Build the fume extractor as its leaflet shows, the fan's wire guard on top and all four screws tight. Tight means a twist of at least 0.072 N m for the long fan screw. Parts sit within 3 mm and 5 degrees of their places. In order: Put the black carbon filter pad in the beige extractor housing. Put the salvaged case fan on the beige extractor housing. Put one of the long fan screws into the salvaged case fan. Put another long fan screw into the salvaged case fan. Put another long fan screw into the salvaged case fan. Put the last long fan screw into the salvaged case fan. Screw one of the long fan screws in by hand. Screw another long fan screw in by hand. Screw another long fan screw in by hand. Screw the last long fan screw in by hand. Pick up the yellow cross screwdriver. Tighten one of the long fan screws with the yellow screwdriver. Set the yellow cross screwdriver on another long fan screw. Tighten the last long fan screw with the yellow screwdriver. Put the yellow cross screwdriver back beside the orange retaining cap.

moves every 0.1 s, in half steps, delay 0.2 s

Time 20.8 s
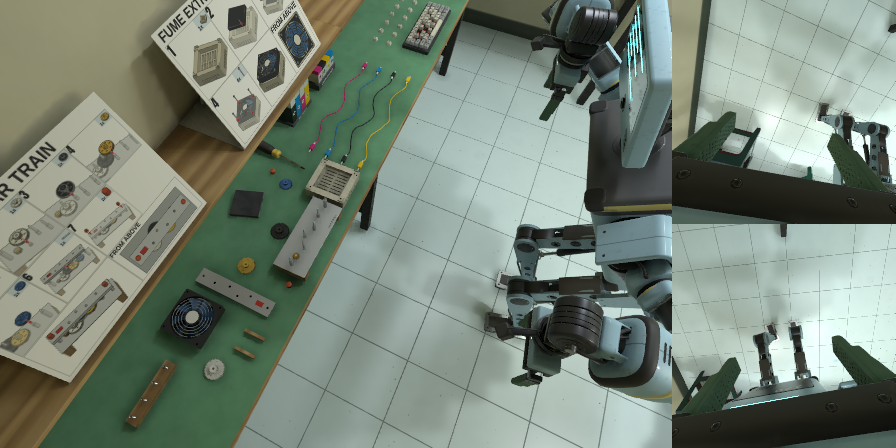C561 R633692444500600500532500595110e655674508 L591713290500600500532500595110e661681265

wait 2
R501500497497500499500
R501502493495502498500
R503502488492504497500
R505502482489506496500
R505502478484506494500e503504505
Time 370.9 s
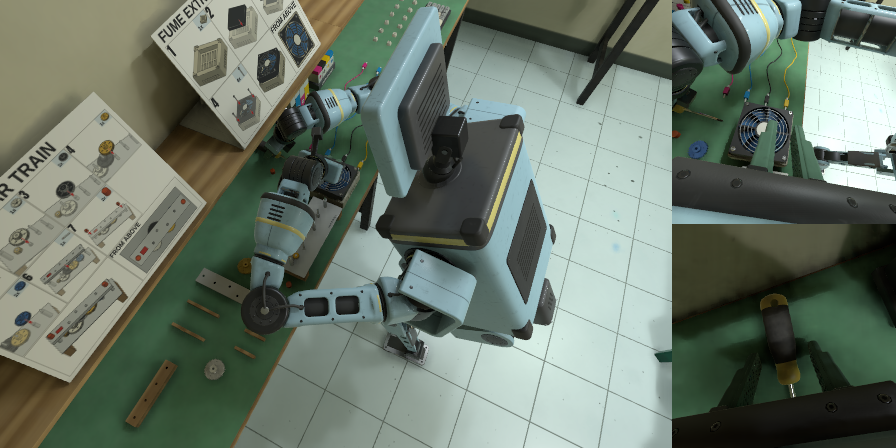C561 R442769466459588524552501585056e533728487 L496721419533567567590500456018e460706310

hold
hold
R500500500500500500460
R500500500500500500460
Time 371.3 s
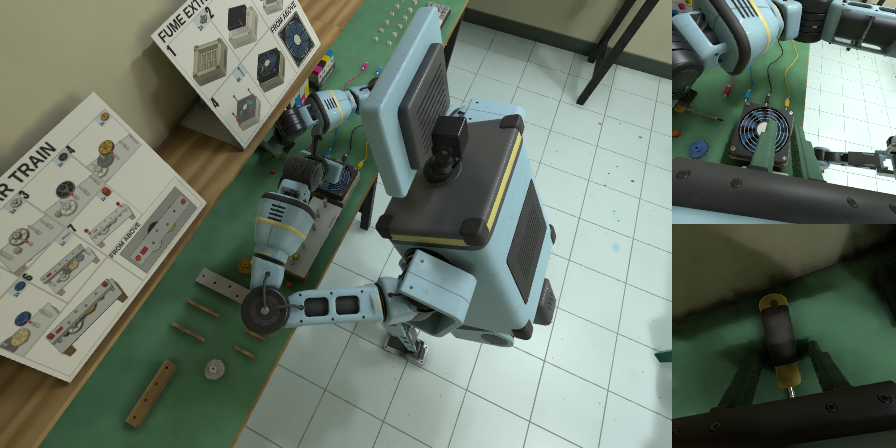C561 R442770466459588524552501585056e533728487 L496721419532567567590500456018e460706310

R500500500500500500460
R500500500500500500466
hold
hold
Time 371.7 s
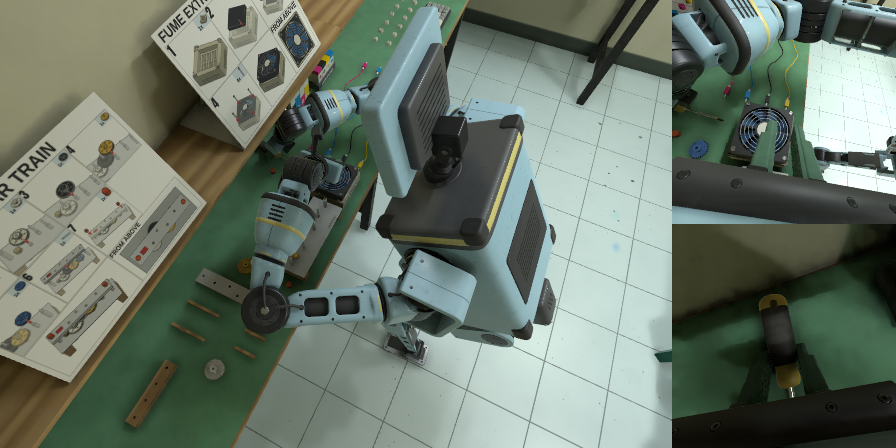C561 R442770466459588524552501585030e533728487 L496721419532567567590500456018e460706310

R500496500
R502492499
R502488499
R504486500
R504484500
R504484500
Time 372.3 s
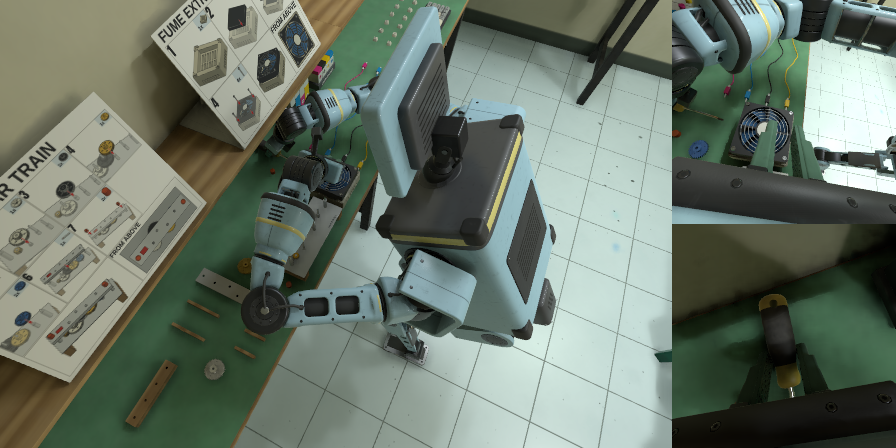C561 R442769466459588524552501585030e533728487 L496721419532567567590500456018e460706310

R504486500
R503490501
R500494500
hold
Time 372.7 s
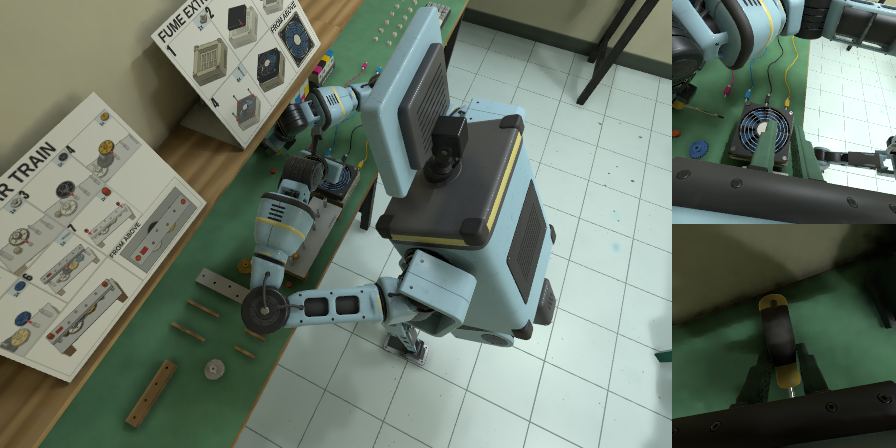C561 R443766466459588524552501585030e534726488 L496721419532567567590500456018e460706310

hold
hold
R507498505500496500500 L500500500500500500537
R513496514500490500500
R521494521500484500500
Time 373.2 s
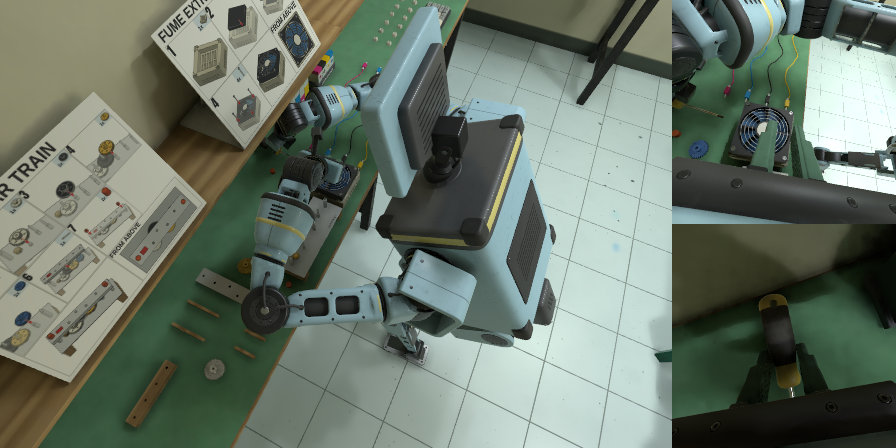C561 R443765466459588524552501585030e534726488 L496721419532567567590500456018e460706310

R526494525500480500500e536494538
R531494527500478500500
R532492524500478500500
R536494518500478500500
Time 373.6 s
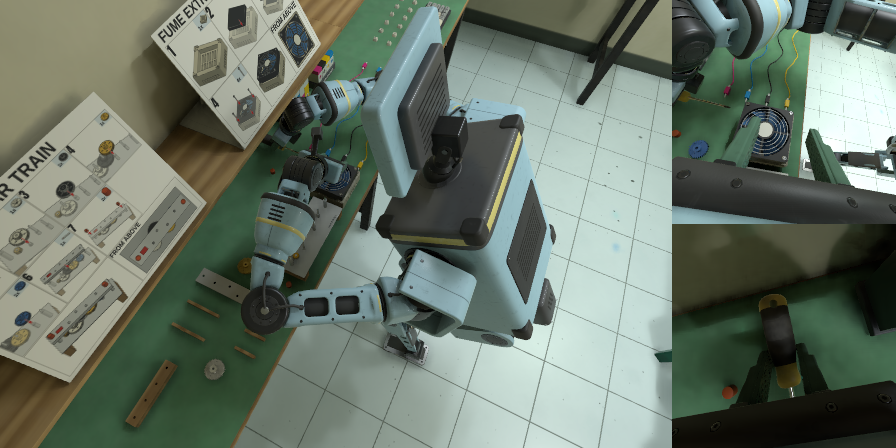C561 R447764470457588520543500590030e539726494 L496721419532567567590500456055e460706310

R538494515500476500500
R543496510500476500500
R544496508501476502500
R547494506501474502500
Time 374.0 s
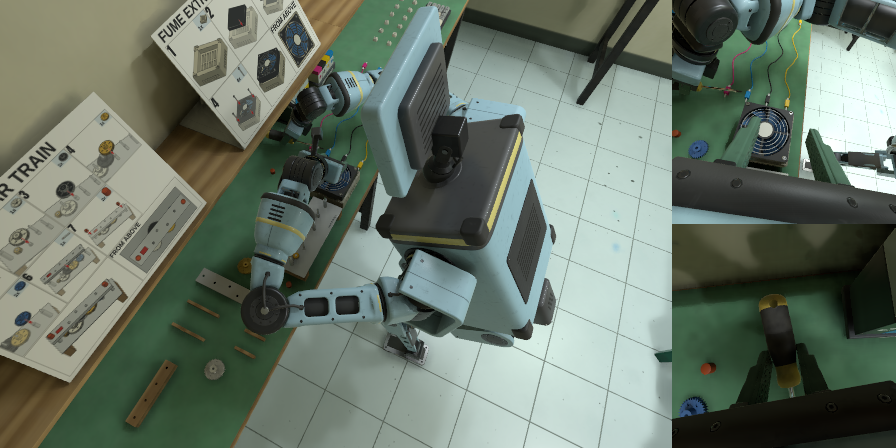C561 R455763474454588513527500596030e548726502 L496722419532567567590500456055e460706310

R549494505501474502500
R554494500499472503500
R558492496500470504500e563494529
R561490493498470505500e567494527
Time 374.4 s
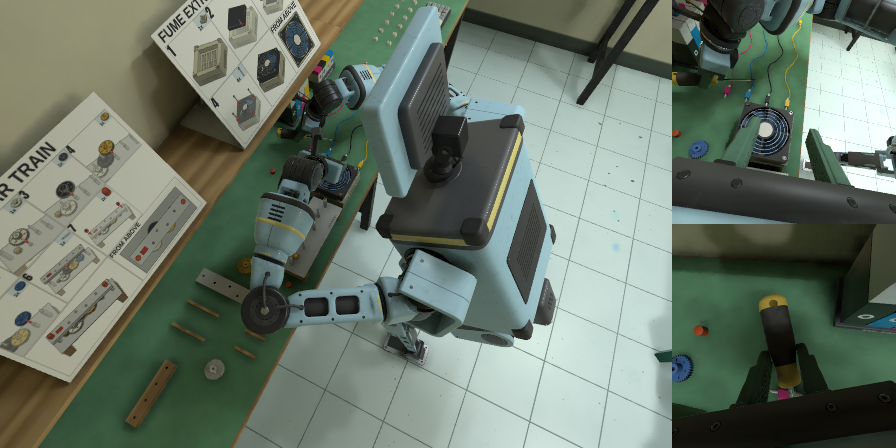C561 R465762476451587504508500600030e560726509 L496721419532567567590500456055e460706310

R564488491498468505500e570496524
R565488493499468507500e572496520 L501500502
R562486494497468508500e573492518 L501500506
R557482494495468509500e571490514 L503500514
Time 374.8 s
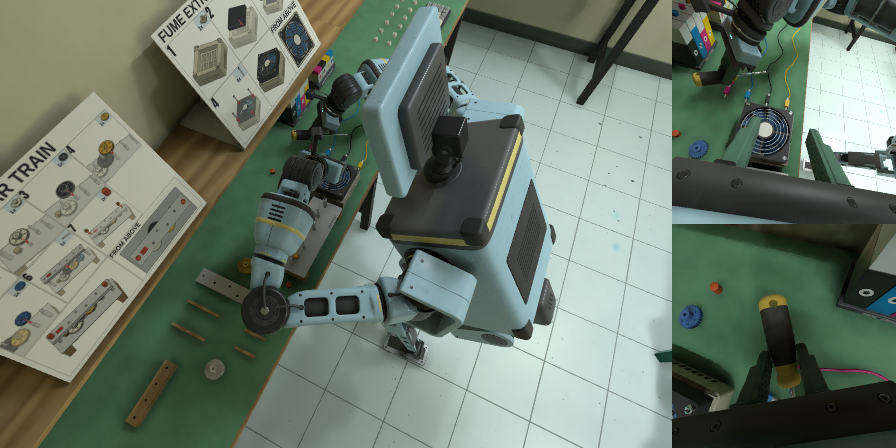C561 R478760474448585492486500599030e574726514 L496721419532567567590500456055e460706310

R552476497495470512500 L505498520502500499500
R548474499495470512500 L506496522
R547474500493468512500 L505496524502500499500
R544472499493468512500 L504496527504500498500
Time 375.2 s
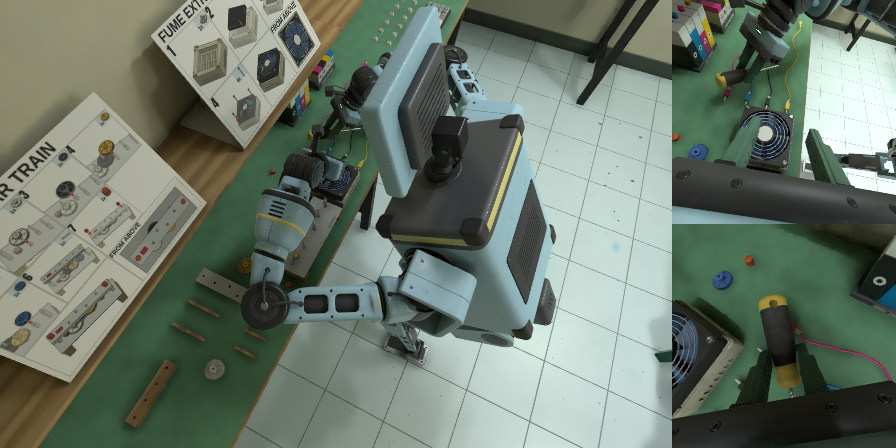C561 R489756473445581480466500594030e590724518 L496721421533567567590500456055e460706313

R544472499493470512500 L505496529
R539470499491470513500 L507494532504500500500
R535468499488470512500 L508494539504500500500
R526468498488470512500 L509494547504500498500e501492538
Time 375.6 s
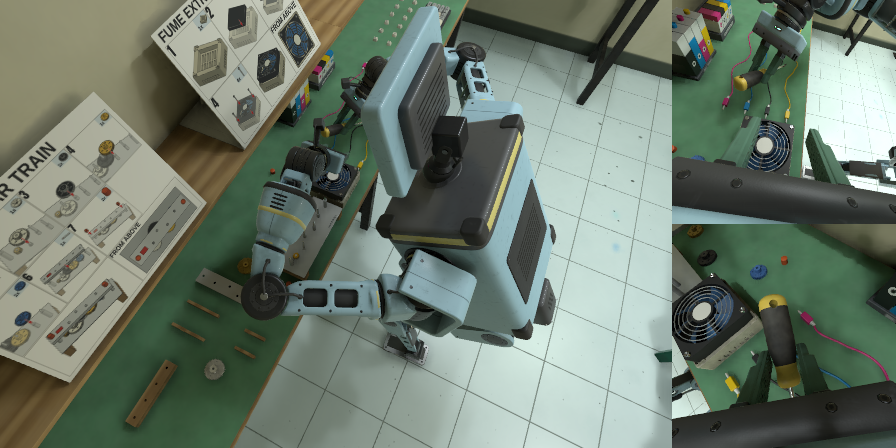C561 R500750473445574461443500582030e603722518 L497721427533565569590500456055e459706318

R519468497488470512500 L510494553505500497500
R516466497487470511500 L511492555505500497500
R516466497485472510500 L512494556505500497500
R515466495486472511500 L510492557505500497500
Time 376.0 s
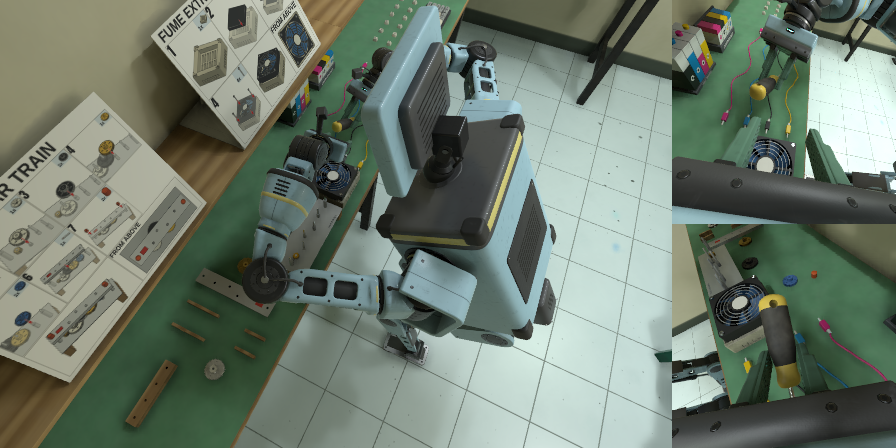C561 R506743472449565443426500567030e609720517 L499719437534562571590501456055e460704327

R515466495486472511500 L509492556505500497500
R512472497489476510500 L509492545505500497500e508498539
R508480498492482506500 L507496532e506496526
R504490498495490503500 L503498516e503496510
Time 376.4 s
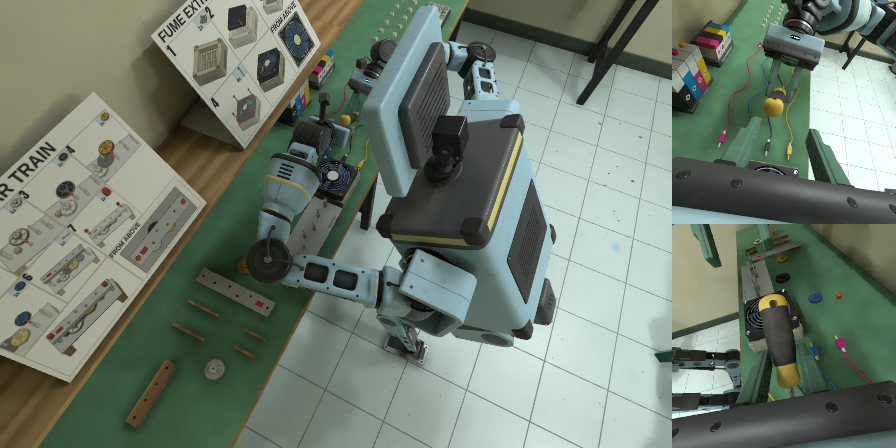C561 R510735472457554427414500551030e608721517 L502718449536559573590500456055e461705338

R502496499 L501498506502498499500
hold
hold
L504504503
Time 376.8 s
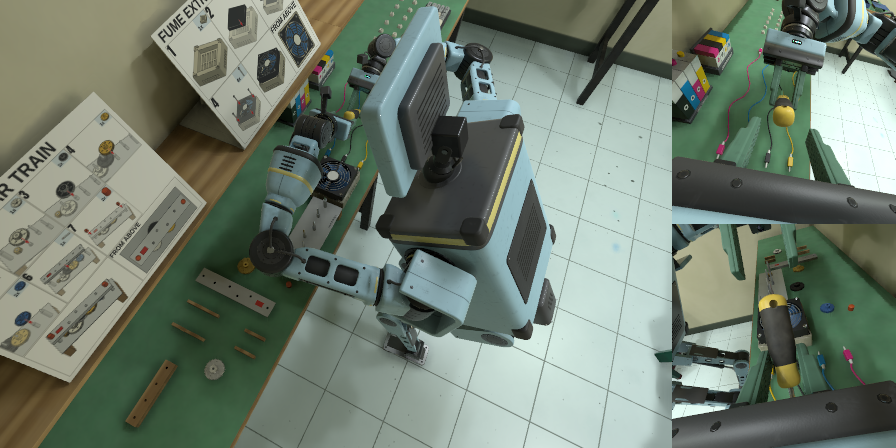C561 R511733471463549422410499543030e607722518 L502717454536557574590500456055e462704341

L505510506501500502500
L509516513499500503500
L510520520
L512522525498498501500
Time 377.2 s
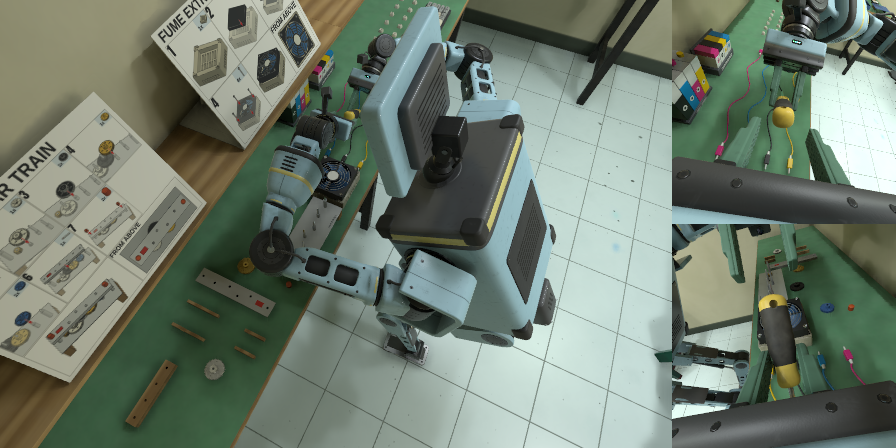C561 R511733471462549422410499543030e607722518 L503718454535557574590501457055e462705342

L513524527
L514522529
L512524530
L514522529
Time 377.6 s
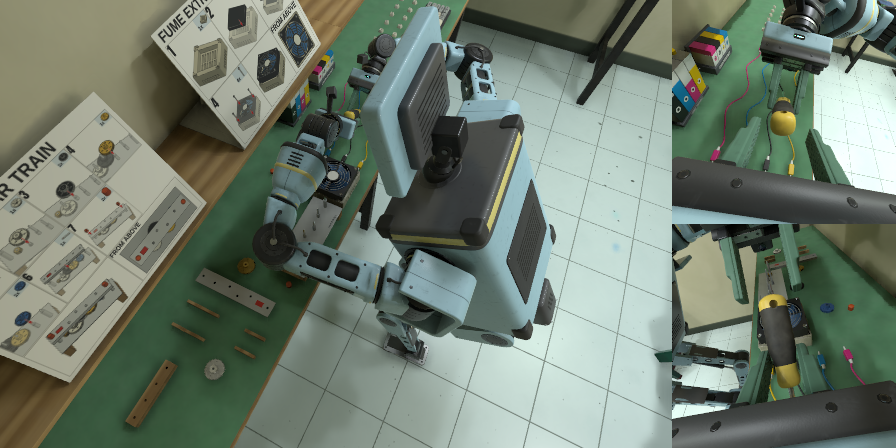C561 R511733471462550422410500543030e607722518 L506722459534558574590501457055e463706347

L513522527
L511518522e508504521
L508514516e505496511
Le503498505
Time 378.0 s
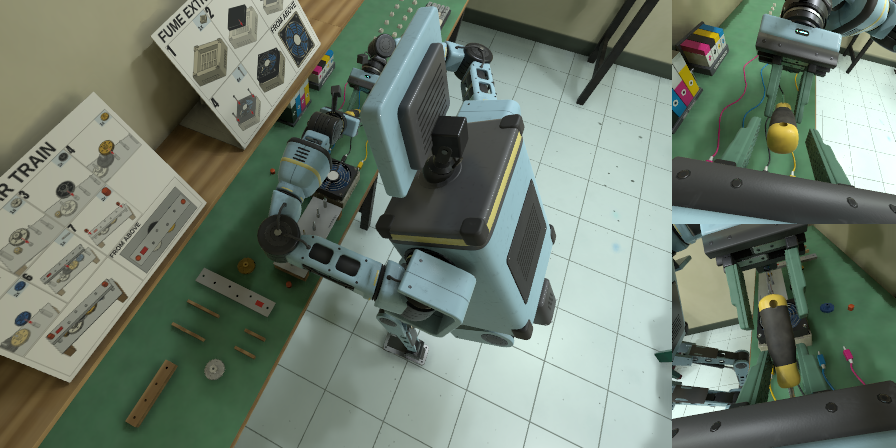C561 R511733471462550422410500543030e607722518 L509727466534558574590501457055e465708353

hold
hold
hold
L499500503500500500460
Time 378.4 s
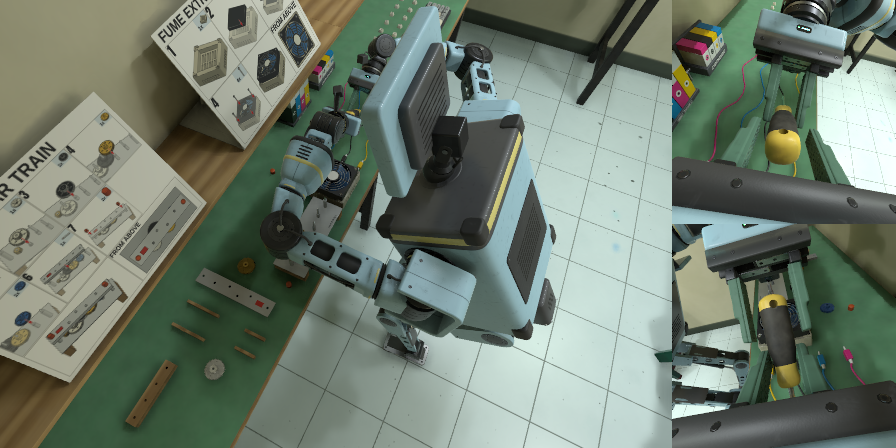C561 R511733471462550422410500543030e607722518 L510729468534558574590501457055e466708355

L499498503500500500460
L498498501500500500460
L500500500500500500466
L500500500
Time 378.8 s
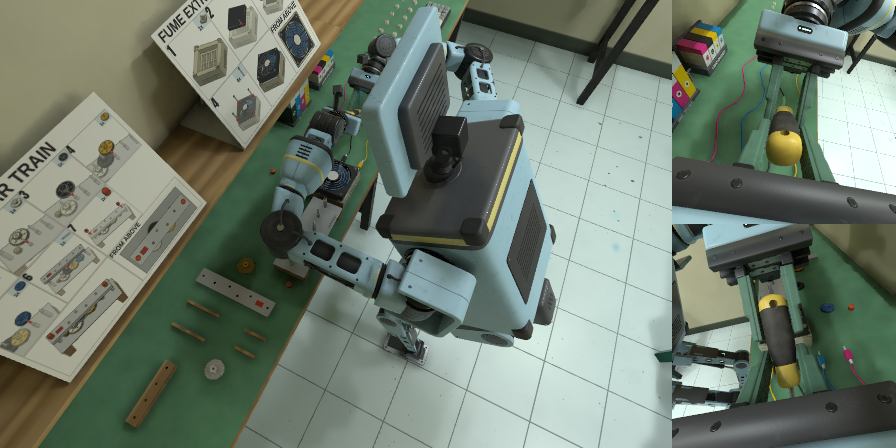C561 R511733471463549422410500543030e607722518 L509729468534558574590501457033e466708355

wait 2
R500500500501500502540
R500500500501500502540
R500500500500500500540
R500500500500500500540
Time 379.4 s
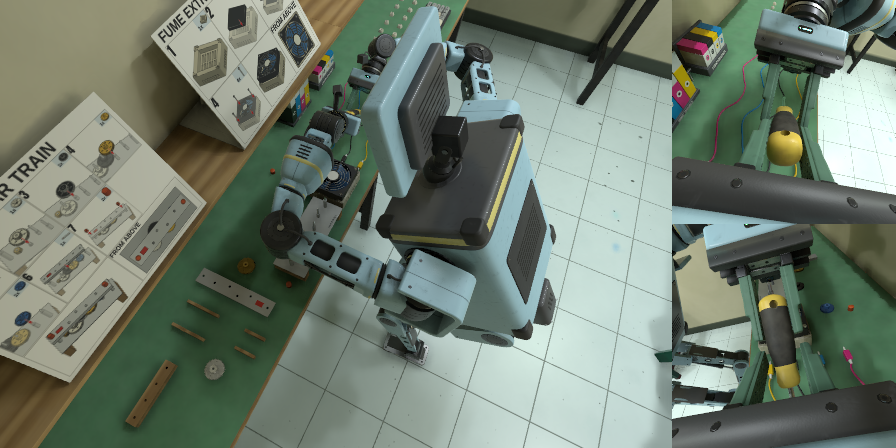C561 R511733471462549422410499543039e607722518 L509729468534558574590501457032e466708355

R500500500500500500540
R500500500500500500528
hold
hold
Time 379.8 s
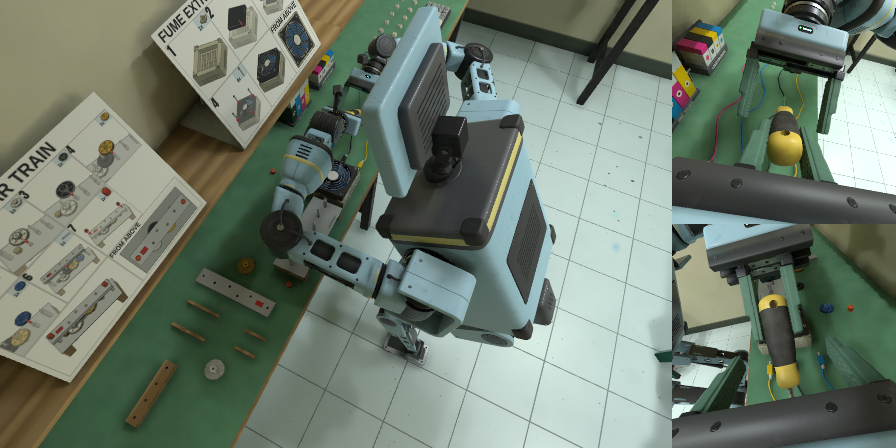C561 R511733471462549422410499543103e607722518 L509729468534558574590501457032e466708355

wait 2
R501500502
R502500504
R505496511
R511488517
R516480528
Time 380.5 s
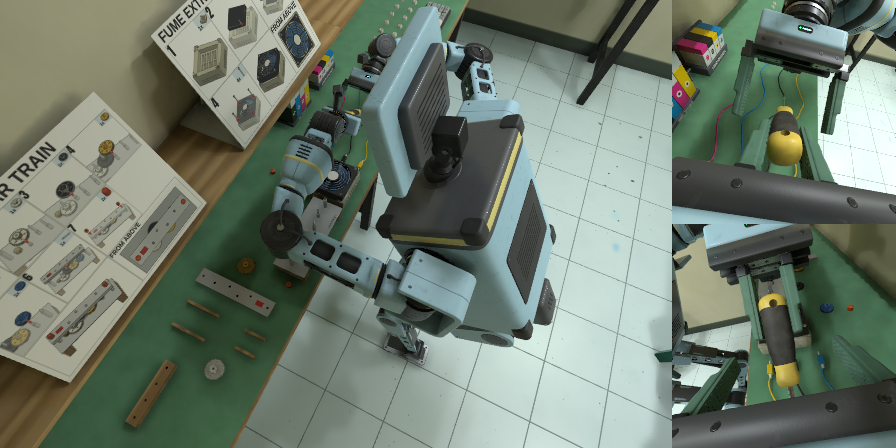C561 R511733472462549422410499543110e607722518 L509729468534558574590501457032e466708355

R518474538
R519472544
R520474541e515482499
R519478535e511482499
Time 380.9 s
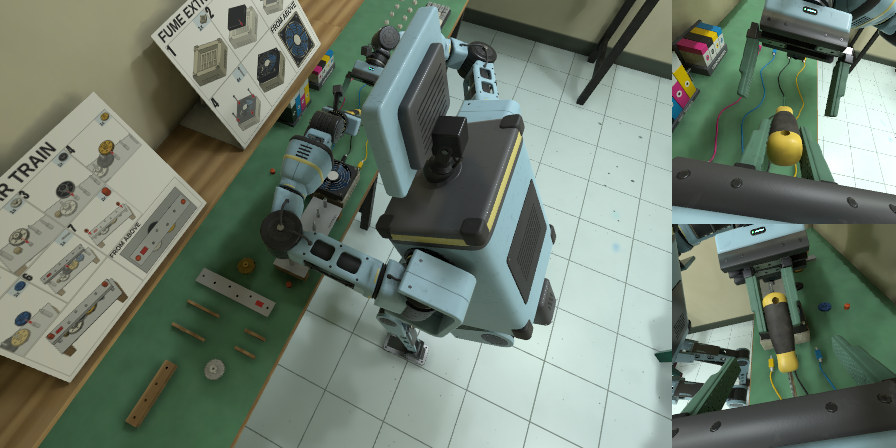C561 R514729477462549422410499543110e609721517 L509729468534558574590501457032e466708355

R513482527e506492499
R508490516
hold
hold
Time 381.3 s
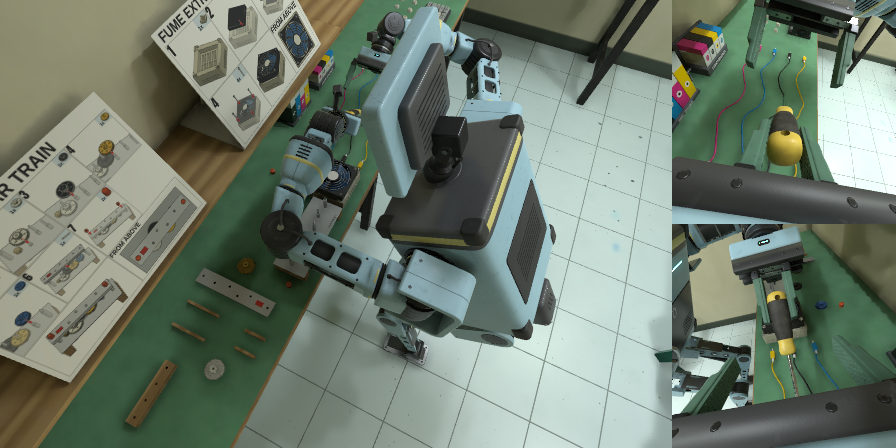C561 R518724485462549422410499543110e612718517 L509729468534558574590501457032e466708355

hold
L500498500
R500502500e500496500 L499492498e501522502
Re502488499 L499482498e504532507
Re504482498 L500478500e506528508
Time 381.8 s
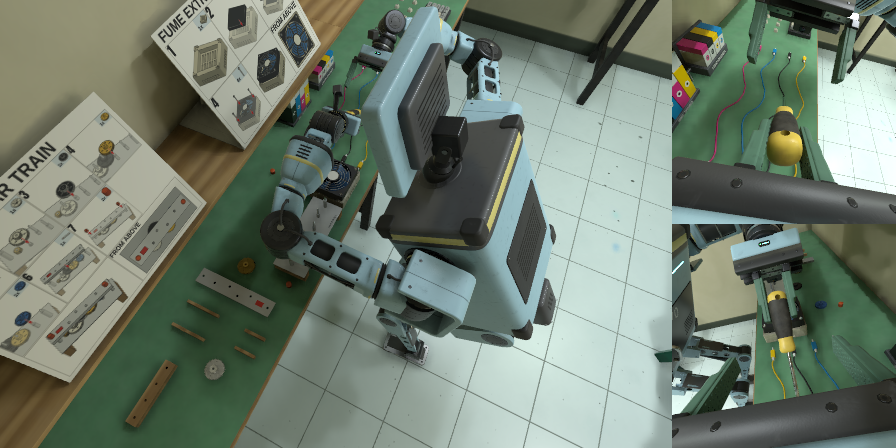C561 R518724486462549422410499543110e612718517 L509729468534558574590501457032e466708355

R500502500e505478497 L500472500501500502500e509516509
Re505474497 L500466500e511506508
Re505472497 L500462500e512500507
Re505470497 L500462500e512496507
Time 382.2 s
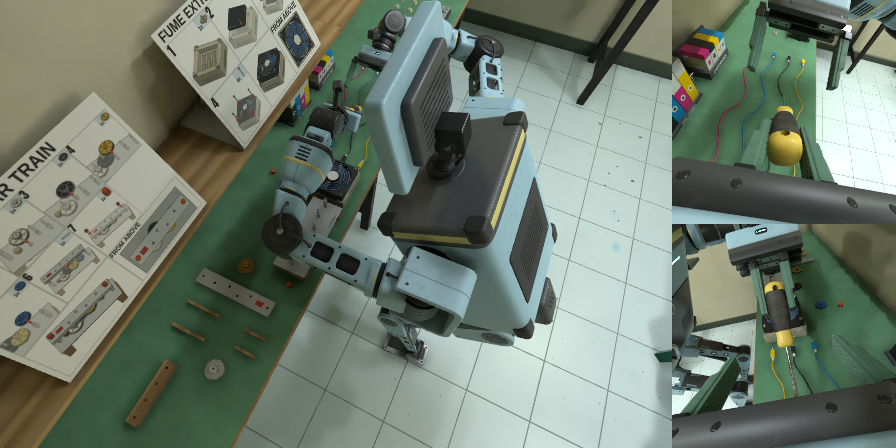C561 R518724486462549422410499543110e613715517 L509724468534558574590501457032e467713357

Re505470497 L500460500502500499500e512492507
Re504472498 L500460500e515490508
Re503468496 L503460501e515486508
R500500500e503466496 L500466500e514486506
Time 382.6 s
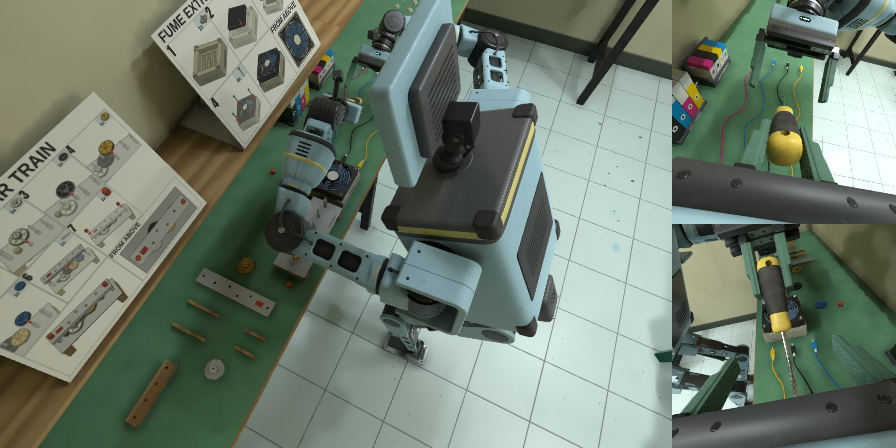C561 R518724486462549422410499543110e614708516 L509716468534558574590502457032e470712358

Re501472497 L500474500e514492506
R500498500e501480497 L500478500e514498506
Re502488499 L500486500e512504507
Le511512508
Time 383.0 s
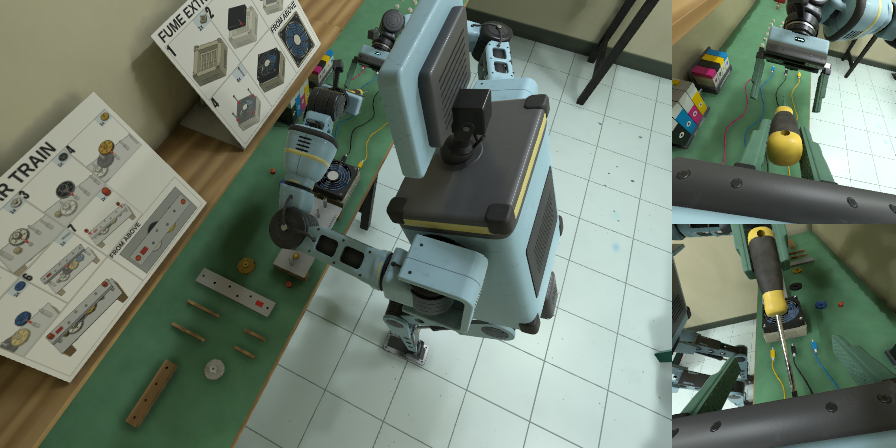C561 R518724486462549422410499543110e615702516 L509708468534558574590502457032e473710360

L500500500499500498500
hold
hold
L500498500500498500500
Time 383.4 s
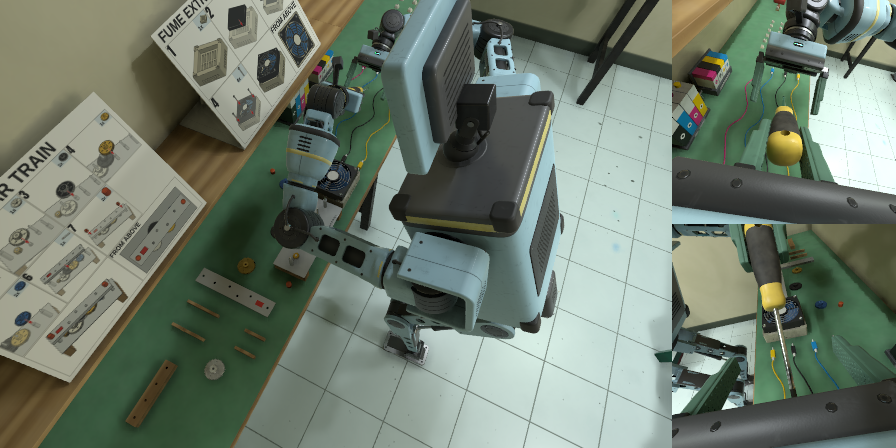C561 R518724486462549422410499543110e615700515 L509707468534558574590501457032e475712361

R500502500502500499500 L500498496497494499500
R500504500504500498500 L499498489492488497500
R500506500505500497500 L499500480487480495500
R500508500505500497500 L499500476481474494500
